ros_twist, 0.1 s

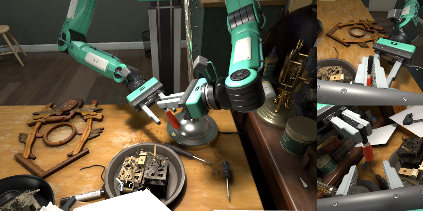R 675 8 867, 75 63 -20, 56 -77 -30, 49. L 703 8 931, -34 -85 -41, -93 38 0, 10. Camera 1172 27 1293, -78 -6 -62, -4 100 -4

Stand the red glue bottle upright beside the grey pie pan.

right_twist: {linear: {x: 0.054, y: 0.028, z: 0.020}, angular: {x: 0.00, y: 0.00, z: 0.00}}
right_gripper: {position: 0.045}
left_twist: {linear: {x: 0.007, y: -0.001, z: 0.000}, angular: {x: 0.00, y: 0.00, z: 0.00}}
left_gripper: {position: 0.000}
